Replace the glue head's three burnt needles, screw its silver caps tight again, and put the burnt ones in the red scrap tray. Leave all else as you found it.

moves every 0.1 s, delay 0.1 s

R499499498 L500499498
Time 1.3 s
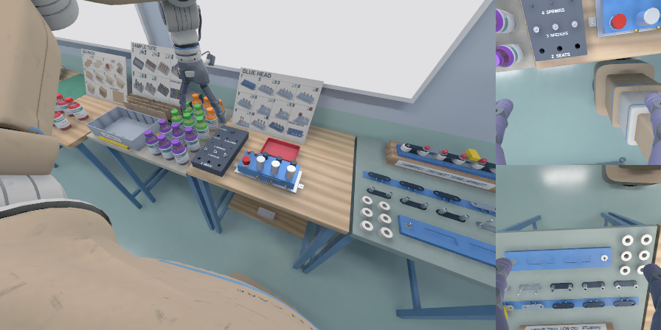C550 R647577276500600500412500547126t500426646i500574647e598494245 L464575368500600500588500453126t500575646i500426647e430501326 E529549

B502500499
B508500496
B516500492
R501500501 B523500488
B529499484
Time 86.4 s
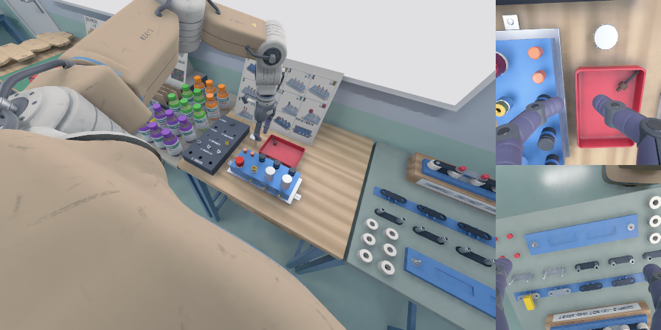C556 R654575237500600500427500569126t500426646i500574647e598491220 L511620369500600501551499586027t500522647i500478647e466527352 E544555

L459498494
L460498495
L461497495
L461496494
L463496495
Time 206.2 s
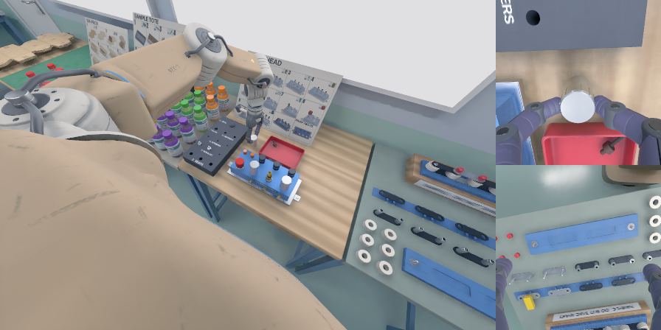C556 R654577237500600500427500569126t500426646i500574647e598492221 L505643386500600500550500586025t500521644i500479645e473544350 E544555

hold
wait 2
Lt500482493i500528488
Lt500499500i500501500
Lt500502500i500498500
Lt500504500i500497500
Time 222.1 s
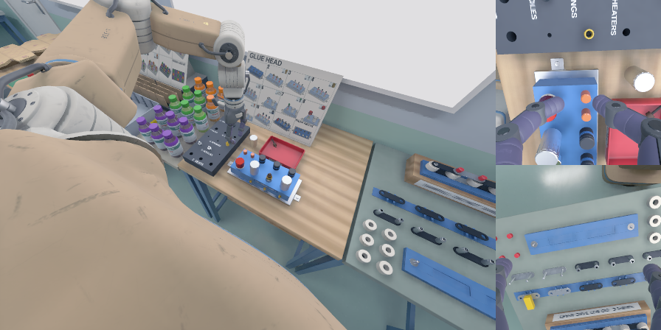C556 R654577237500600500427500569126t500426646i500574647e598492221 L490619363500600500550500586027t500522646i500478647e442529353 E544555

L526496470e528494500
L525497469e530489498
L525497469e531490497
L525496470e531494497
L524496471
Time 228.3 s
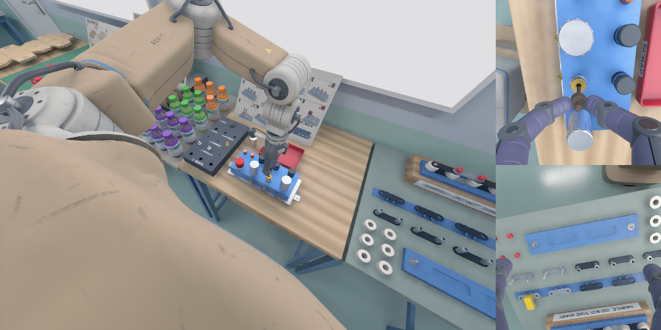C556 R654577237500600500427500569126t500426646i500574647e598493221 L518623332500600500550500586011t500514646i500487647e474529350 E544555

L505488509
L509488515
L511492520
L513495526
L514498529
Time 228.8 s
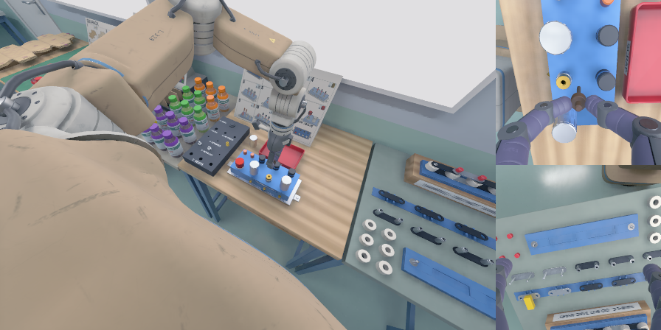C556 R654577237500600500427500569126t500426646i500574647e598493221 L523619339500600500550501586011t500514646i500487647e475527349 E544555

L516500532
L516501532t500494498i500510496
L516501533t500493498i500512496
L517502533t500491497i500513495
L516508532t500490496i500515494
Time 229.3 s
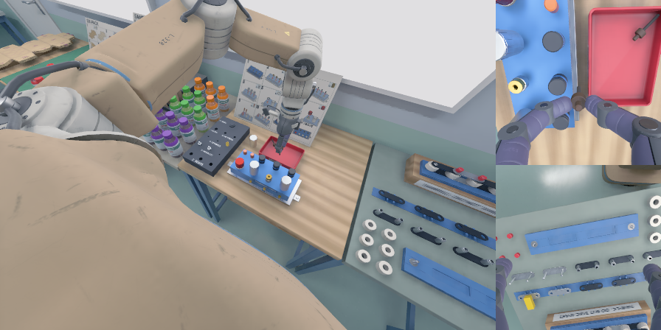C556 R654577237500600500427500569126t500426646i500574647e598492221 L530620354499600499550501586011t500514646i500487646e481528347 E544555

L514516529t500489495i500516493
L509523521i500517493
L505528513
L501529505
L500528500
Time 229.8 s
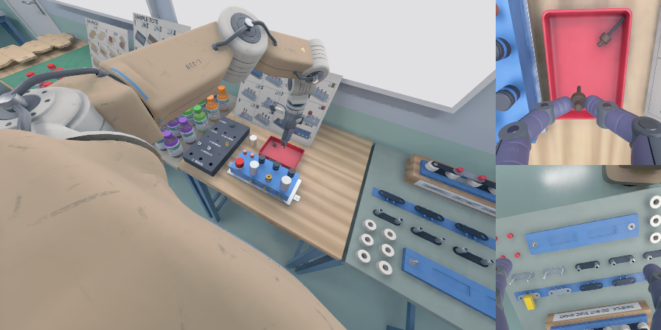C556 R654577237500600500427500569126t500426646i500574647e598492221 L536631368499600499550501586010t500514646i500487646e495540338 E544555

L499524498
L498519498
L497512499t500493497i500512495
L497508498t500496498i500508497
hold
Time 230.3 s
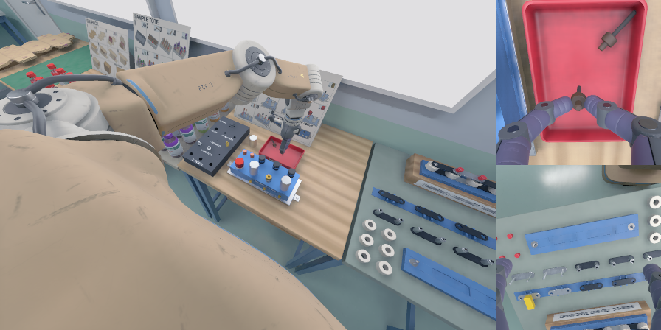C556 R654577237500600500427500569126t500426646i500574647e598492221 L537641368500600500550501586010t500514646i500487646e498547336 E544555

hold
Lt500494498
hold
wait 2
L496498497
hold
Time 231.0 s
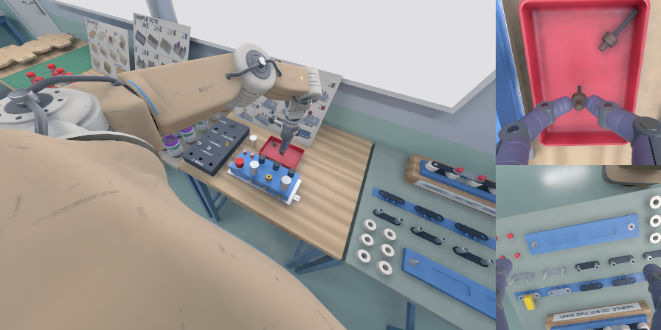C556 R654577237500600500427500569126t500426646i500574647e598492221 L537642368500600500550500586011t500515646i500487646e498548335 E544555

L496498497
hold
hold
L497497498t500495499i500507498
L496496498t500498499i500503499
L496496498t500501500i500499500
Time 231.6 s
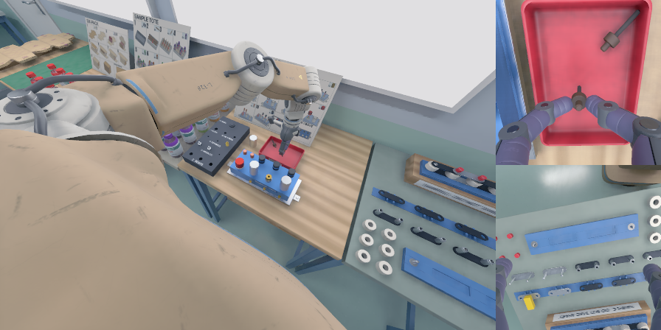C556 R654577237500600500427500569126t500426646i500574647e598492221 L536642368500600500550500586011t500515646i500487647e497547336 E544555

L497496497t500503500i500497500
L498496498t500505500i500496500
L497496498t500510500i500489500
L497497498t500507500i500491500
Lt500504500
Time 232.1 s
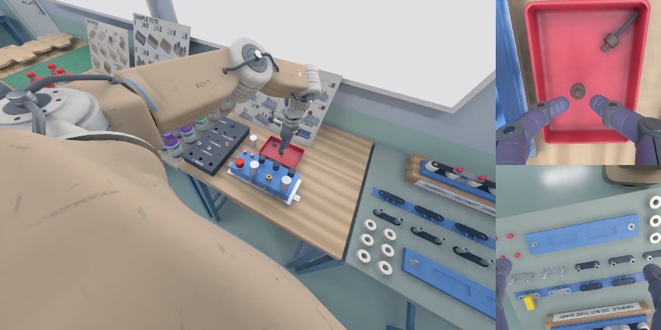C556 R654577237500600500427500569126t500426646i500574647e598492221 L536641368500600500550500586023t500521646i500482647e496546337 E544555

hold
hold
hold
L498491498t500497499i500504499
L498483498t500494498i500510497
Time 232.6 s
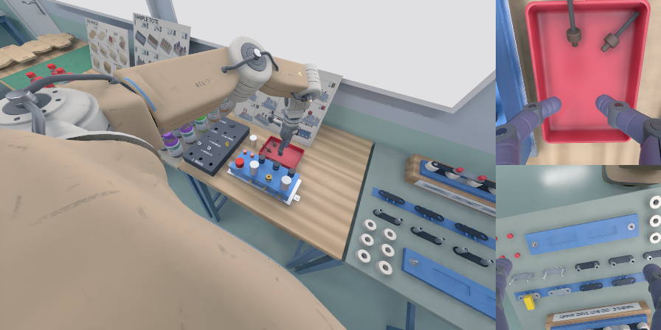C556 R654577237500600500427500569126t500426646i500574647e598492221 L536640368500600500550500586033t500525646i500475647e496546337 E544555

L498477498t500498499i500504499
L497476498t500495499i500507498
L494474499t500501501i500496501
L490473500
L482475500i500495502
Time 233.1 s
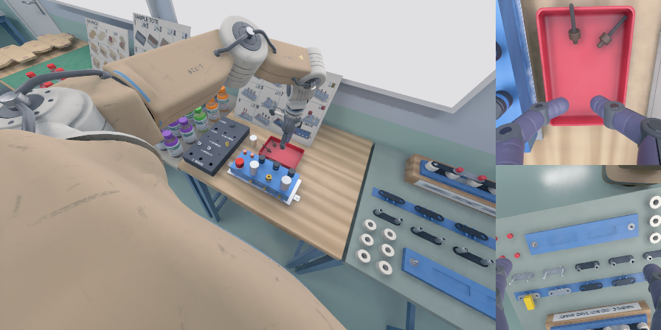C556 R654577237500600500427500569126t500426646i500574647e598492221 L536630368500600500550500586020t500520645i500483645e493538340 E544555

L475480500
L467487500
L464493500
L460497500e464492514
L459498500
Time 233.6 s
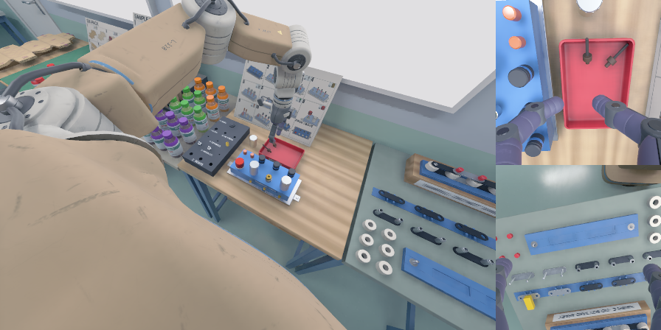C556 R654577237500600500427500569126t500426646i500574647e598492221 L524622368500600501550499586028t500522646i500478647e477530348 E544555

L459497500
L459496500
L458497501
L458497501
L458497502
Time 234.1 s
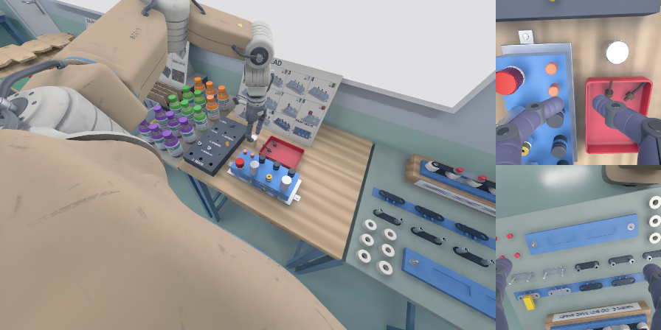C556 R654577237500600500427500569126t500426646i500574647e598492221 L503621369500600500550500586028t500522646i500478647e457528353 E544555

L458498501
L459498501
L459498500
L460497500
L461498499
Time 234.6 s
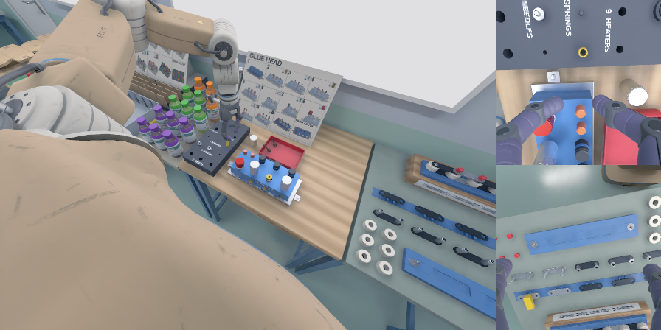C556 R654577237500600500427500569126t500426646i500574647e598492221 L482620369500600500550500586028t500522646i500478647e437528352 E544555

L462500500
L463502500
L467507500
L472512500
L481519500
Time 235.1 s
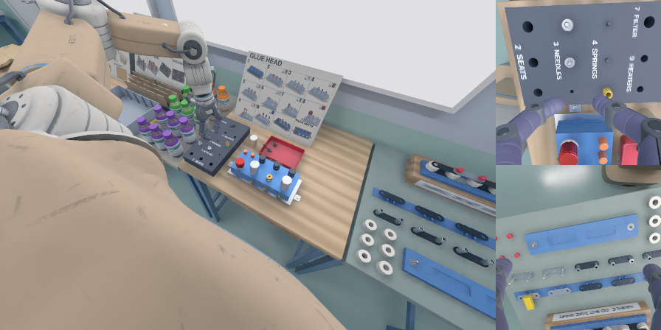C556 R654577237500600500427500569126t500426646i500574647e599493221 L464622370500600500550500586028t500522646i500478647e420531347 E544555

L489523500
L495524499
L498520498
Re502503500 L499519498e504511502
L499517498
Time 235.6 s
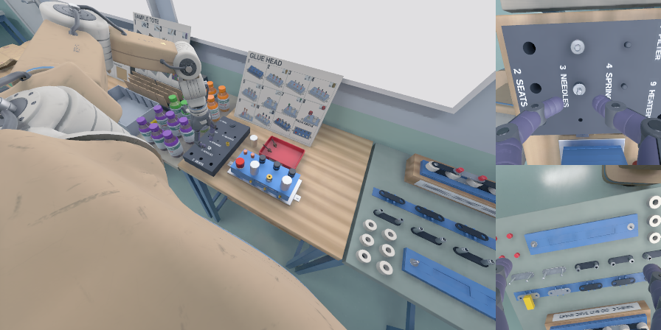C556 R654577237500600500427500569126t500426646i500574647e599493221 L458633370500600499550501586028t500522646i500478647e419535346 E544555

L500513498
L500508499
L500505499
L500504498
L500502498
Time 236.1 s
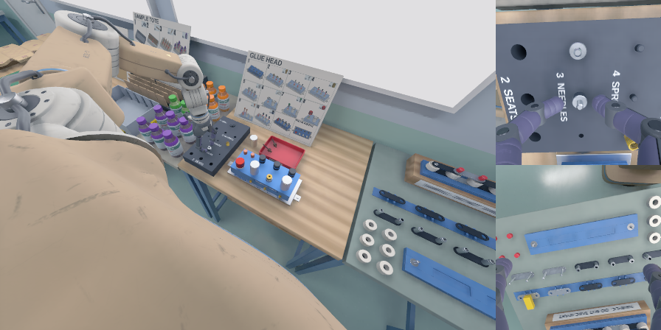C556 R654576237500600500427500569126t500426646i500574647e599493221 L458640370500600500550500586028t500522646i500478647e420539347 E544555

hold
hold
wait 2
L501498499
L503498499
hold
